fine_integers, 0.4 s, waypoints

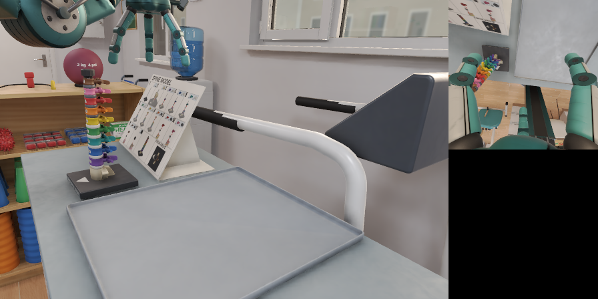R 546 241 1205, 0 0 -100, -36 -93 0, 148, tips 0 -84 153, 74 42 153, -73 42 153. Base. Camera 272 -439 1231, 55 77 -31, 82 -57 4
54554,24138,120545,-30845,5752,85,14780,0,-8441,15271,7353,4245,15276,-7338,4237,15288,0,0,0

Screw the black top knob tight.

54874,23705,120460,-30828,6029,40,14744,0,-8418,15274,7327,4264,15285,-7314,4256,15296,2,-2,5
